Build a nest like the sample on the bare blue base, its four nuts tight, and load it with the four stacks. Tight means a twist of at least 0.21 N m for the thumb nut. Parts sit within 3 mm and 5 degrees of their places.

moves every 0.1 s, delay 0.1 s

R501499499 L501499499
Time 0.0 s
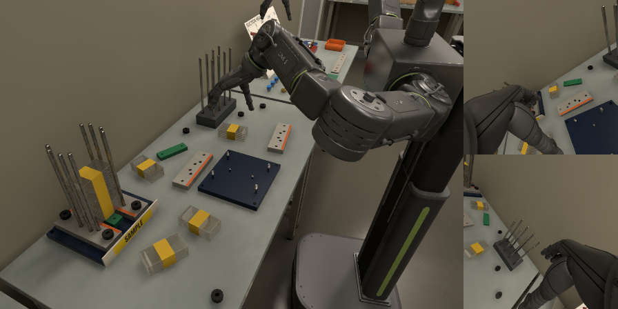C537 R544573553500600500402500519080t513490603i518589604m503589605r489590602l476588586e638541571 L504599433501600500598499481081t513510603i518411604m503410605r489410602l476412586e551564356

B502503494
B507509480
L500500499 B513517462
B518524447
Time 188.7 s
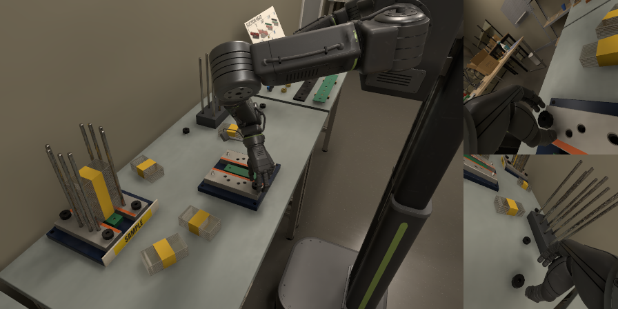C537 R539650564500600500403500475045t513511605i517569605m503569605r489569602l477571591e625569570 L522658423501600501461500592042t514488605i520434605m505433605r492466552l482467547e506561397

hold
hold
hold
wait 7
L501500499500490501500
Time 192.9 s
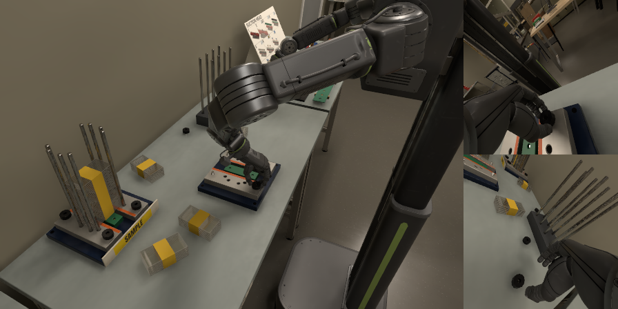C537 R539650564500600500403500475045t513511605i517569605m503569605r489569602l477571591e625569570 L522658424500600500400500503019t513477604i521444606m505447605r492466551l483466547e510563376

L501500498500516500500t502469486i497519493m500513494r500500498
L501500497500512500500t502466484i496521492m500514493r500500498l500500498
Lt501466484l500499498
Lr499499499
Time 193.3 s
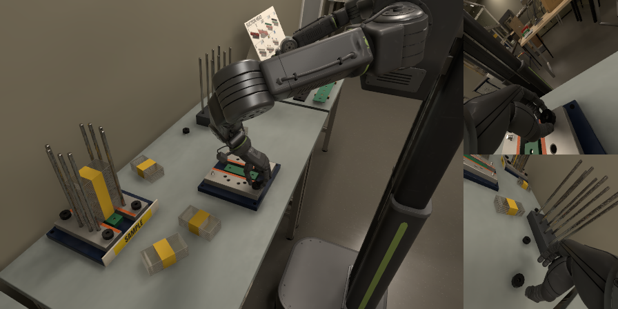C537 R539650564500600500403500475045t513511605i517569605m503569605r489569602l477571591e625569570 L522658424500600500402500520019t516477604i520443606m505448605r492466549l482466545e509563380

Lt499467484
hold
Lr500499499
hold
Lt498467484r500499499
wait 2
L501500497500506500500t497467484
L501500497500512500500
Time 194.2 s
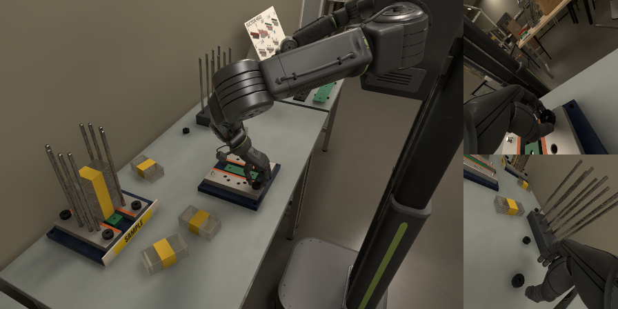C537 R539650564500600500403500475045t513511605i517569605m503569605r489569602l477571591e625569570 L522658424500600500403500522019t516477604i517443606m505448605r492464547l482465543e509563380

L501500497500516500500
L501500497500516500500
L501500496500512500500
Lt508475489i500522491
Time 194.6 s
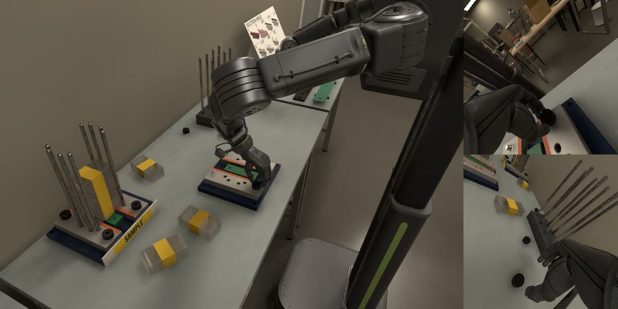C537 R539650564500600500403500475045t513511605i517569605m503569605r489569602l477571591e625569570 L523658425501600501407500537011t505471602i517444605m505450604r492464547l482465543e508563383

Lt511486494i500520493m499512494
hold
Lt510487494i498519493
L495501498500500501500t510486493i497520492m499513494
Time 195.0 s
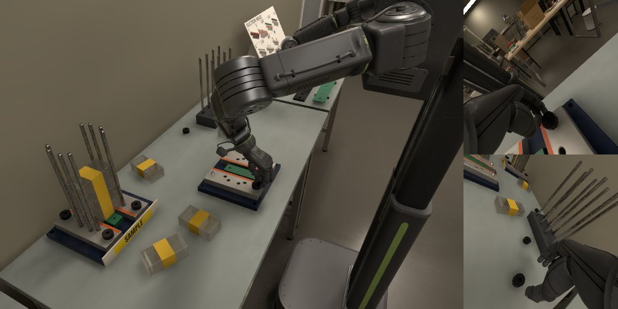C537 R539650564500600500403500475045t513511605i517569605m503569605r489569602l477571591e625569570 L524658424501600501409500542000t505456597i520449605m506453603r492464547l482465543e508563384

Lt510485492
Li495520492m500515494
Li497520491m504514493
Lt512483491i495520491m503515492
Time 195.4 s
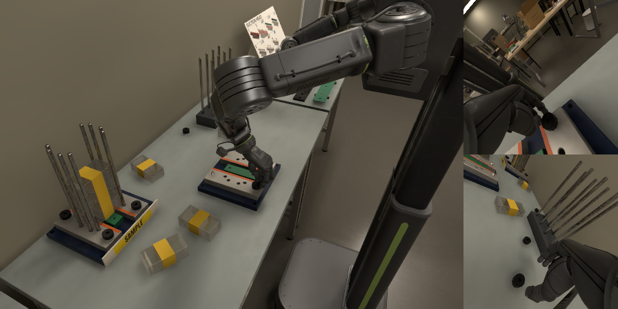C537 R539650564500600500403500475045t513511605i517569605m503569605r489569602l477571591e625569570 L524658424500600501409500542000t504456598i521450606m501453604r492464547l482465543e508563384

Lm501516492
Lt511484492i495518493m502515492r500499500
Lt510494498i494513495m501509495r500500501l500500501
Lt506515505i497498499m501493500r500501503l500501503
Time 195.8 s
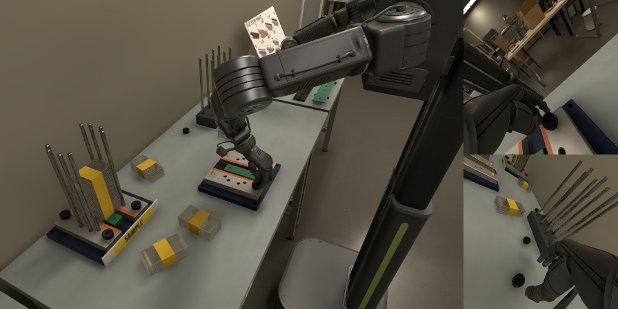C537 R539650564500600500403500475045t513511605i517569605m503569605r489569602l477571591e625569570 L524658424501600500409500542000t504456598i523450606m504454605r492464547l482465543e508563384

Lt507530506i501486499m501487500r500502506l500501504
Lt507533506i501485499m501483501r500501504
Lt509539506i500486499m500486501
Lt511536504i499495500r500500502l500500501
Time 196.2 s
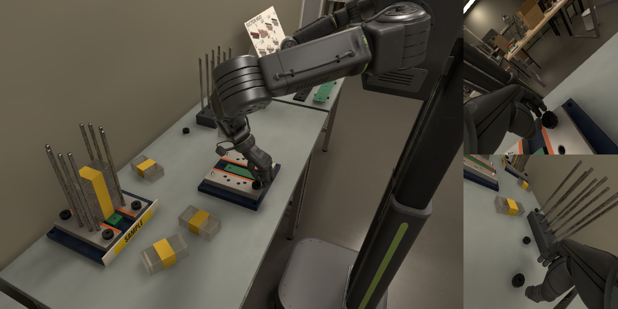C537 R539650564500600500403500475045t513511605i517569605m503569605r489569602l477571591e625569570 L523657424500600501409500542012t504465599i520439605m505442605r492466552l482466547e508563384

Lt509520500m500497500l500500501
Lt502499500i500502500l500500501
Lt499491501i500501500r500500502l500500501
Lt497490501l501501502
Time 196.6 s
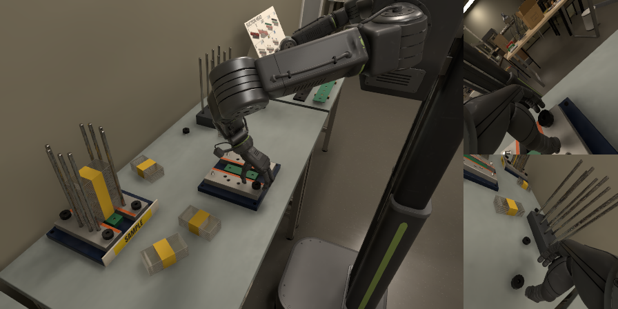C537 R539650564500600500403500475045t513511605i517569605m503569605r489569602l477571591e625569570 L522659424500600501409500542051t515498604i520434605m505434605r492466554l482466548e508563384

hold
Lt499497500
hold
hold
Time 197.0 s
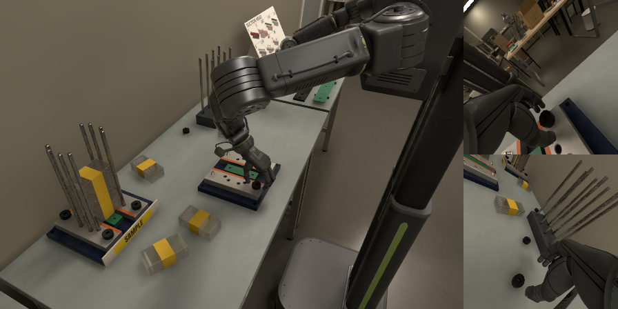C537 R539650564500600500403500475045t513511605i517569605m503569605r489569602l477571591e625569570 L523658424500600501409500542041t513488605i520434605m505434605r492466556l482467550e508563384

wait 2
L501500499
L500501498
L500502498
L500503498
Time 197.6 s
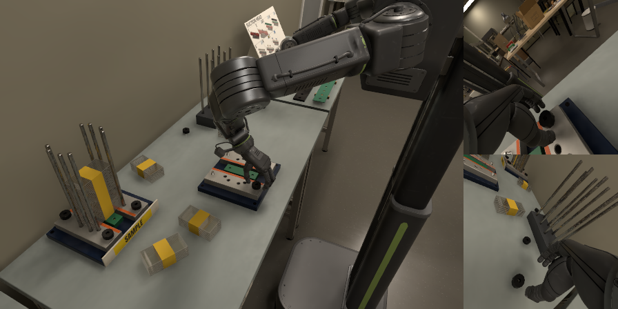C537 R539650564500600500403500475045t513511605i517569605m503569605r489569602l477571591e625569570 L523659424500600501409500542041t513487604i520434605m505434605r492466556l482467550e508563384

hold
hold
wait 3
Lt500495500i500505500m500505500
hold
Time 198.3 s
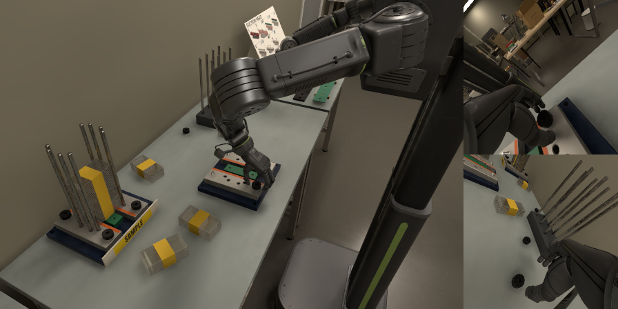C537 R539650564500600500403500475045t513511605i517569605m503569605r489569602l477571591e625569570 L522659423500600501409500542041t513487604i520434605m505434605r492466556l482467550e508564384

Li500505500m500505500
Lt500496500i500505500m500505500
Lt500496500i500505500m500505500
Lt500496500i500505500m500505500
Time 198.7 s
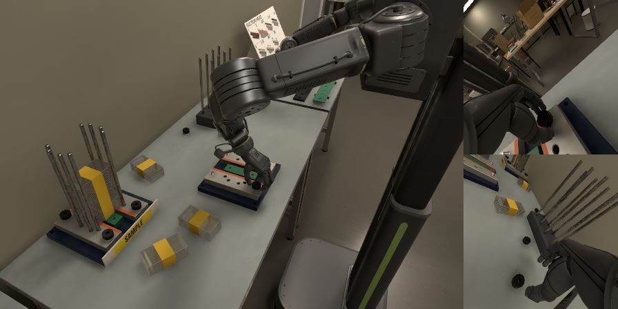C537 R539650564500600500403500475045t513511605i517569605m503569605r489569602l477571591e625569570 L522659423500600501409500542030t513482605i520440605m505440605r492466556l482467550e508564384

Lt500496500i500505500m500505500
Lt500500499i500501500m500505500
Lt501492498i500504499m500503498
Lt502479494i499510497m500509496r500500498l500500498
Lt504467487i498516494m499514493
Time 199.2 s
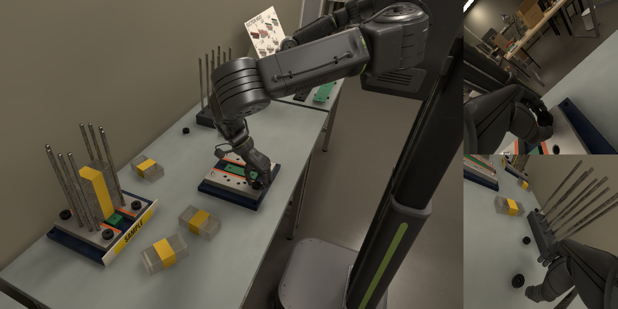C537 R539650564500600500403500475045t513511605i517569605m503569605r489569602l477571591e625569570 L522659423500600501409500542022t513480604i520444605m505445605r492466556l482467550e508564384

Lt504466485i497517493m499516492r500500497
Li497518493m499517492l501500498
Lt504470488i497517494m500514494r500500498
L501499498500503500500t504477492i498514496m500511496r500500498l501500498
L501499498500508500500r500500498l500500498
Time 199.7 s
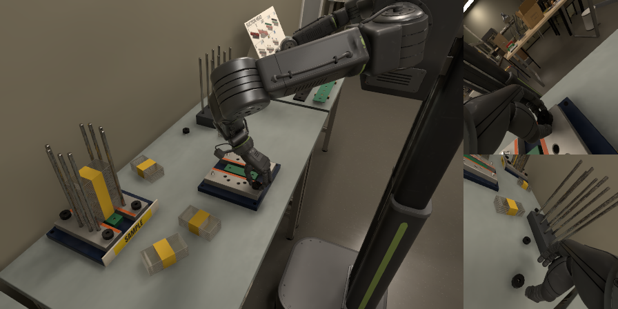C537 R539650564500600500403500475045t513511605i517569605m503569605r489569602l477571591e625569570 L522659424500600501409500542019t512477604i519445605m505446605r492466552l483467547e508564384

L501500498500513500500t504476491r500500498
L501500499500515500500r500500498l500500498
L501500499500513500500t503472489i499515495m500513494r500500498
L501500498500508500500t502470488i499517494m500513494r500499498l500499499
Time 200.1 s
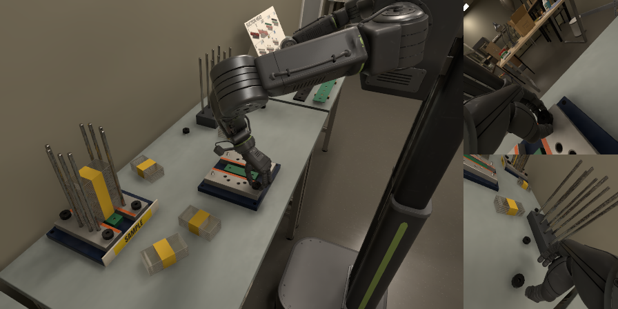C537 R539650564500600500403500475045t513511605i517569605m503569605r489569602l477571591e625569570 L523659424500600501416500555020t514478604i519444606m505446605r492466550l483467544e508563386

L500500498t501469486i498518493m500514493
Lt501466485i497519493m499514493
Lt501466484r499499499l500499499
hold
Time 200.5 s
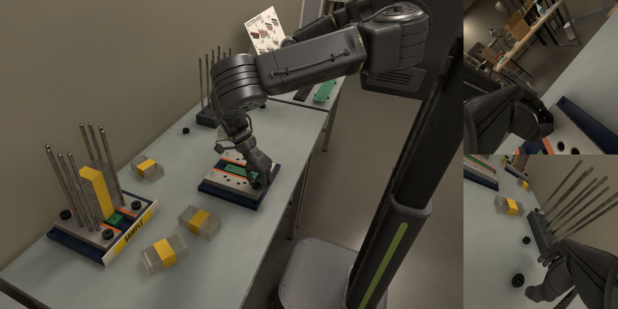C537 R539650564500600500403500475045t513511605i517569605m503569605r489569602l477571591e625569570 L523659424500600500419500559019t515478604i519444605m504447605r492465548l482466544e507563388

Lt501466484
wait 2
L501500498500505500500t500467485r500499499l500499500
L501499498500511500500
L501499498500515500500
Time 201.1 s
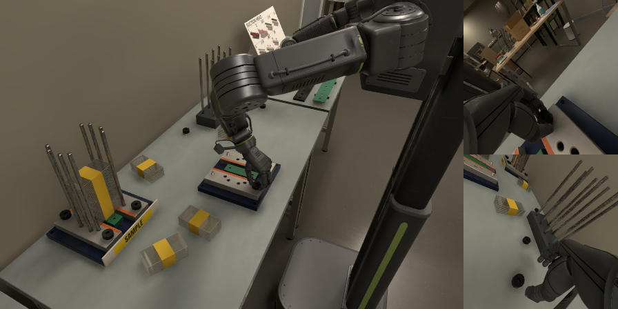C537 R539650564500600500403500475045t513511605i517569605m503569605r489569602l477571591e625569570 L523659424500600500420500560019t514477604i519444606m503447605r491464547l482465543e507563388

L501500498500515500500e497497513
L501500498500511500500
Lt497467485
hold
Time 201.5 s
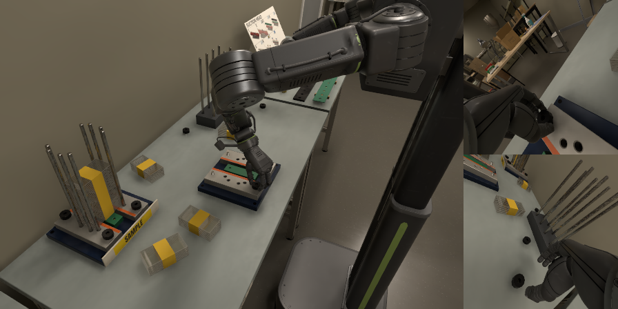C537 R539650564500600500403500475045t513511605i517569605m503569605r489569602l477571591e625569570 L523659424500600500430500572019t516477604i519444606m503448604r491464547l482465543e506563391

hold
hold
Lt495467484m501512494
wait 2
L501499498501506500500t494467484
L501499498501511500500
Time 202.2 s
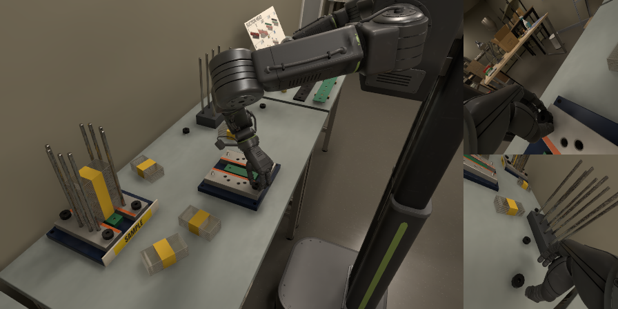C537 R539650564500600500403500475045t513511605i517569605m503569605r489569602l477571591e626569570 L523659424500600500432500573018t516477604i519444606m503448604r491464547l482465543e506562392

L501499498500515500500
L501500499500515500500t493467484
L501500499500512500500
Lt491468484i499520492
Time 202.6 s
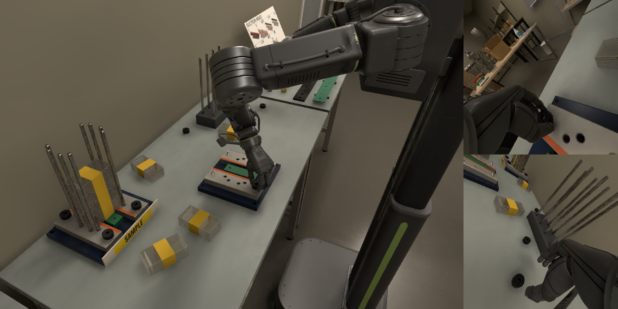C537 R539650564500600500403500475045t513511605i517569605m503569605r489569602l477571591e626569570 L523659424500600501445500583018t517477604i518444606m503448604r491464547l482465543e506562395

L501499498
hold
hold
hold
hold
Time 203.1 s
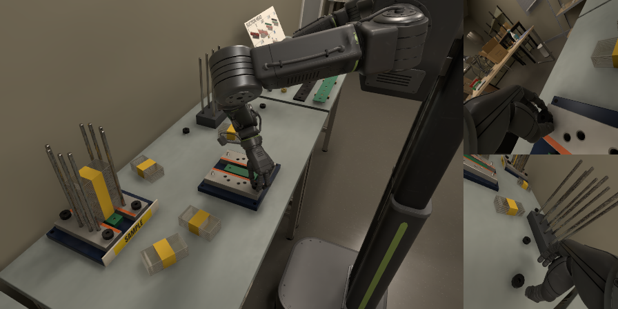C537 R539650564500600500403500475045t513511605i517569605m503569605r489569602l477571591e625569570 L523659424501600501446500584018t516477604i521445605m503448604r491464547l482465543e506562395

L501500498500506500500
L501500498500511500500
L501499499500514500500
L501499499500515500500
L501499499500511500500
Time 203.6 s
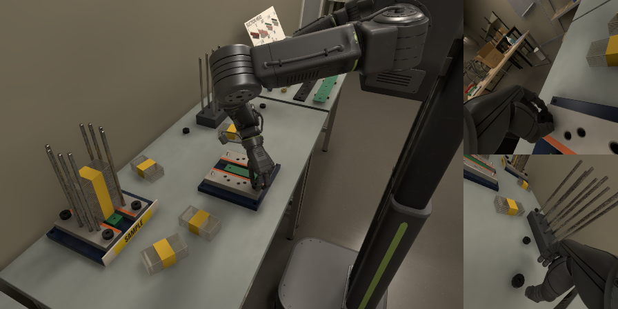C537 R539650564500600500403500475045t513511605i517569605m503569605r489569602l477571591e626569570 L523659424501600500454500589018t517477604i521445605m503448604r491464547l482465543e506562396

hold
hold
hold
hold
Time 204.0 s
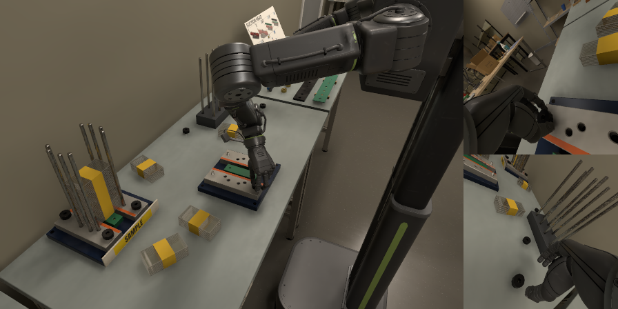C537 R539650564500600500403500475045t513511605i517569605m503569605r489569602l477571591e625569570 L523659424501600500461500592018t518477604i521444605m503449604r491464547l482465543e506562398

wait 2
Lt494483494i498510497m501507497
Lt500501500i500501500m500501500
Li500499500m500499500
L500500498t499501500i500499500m500498500
Lt498501500i500498500m500497500
Lt498502500i500498500m500497500
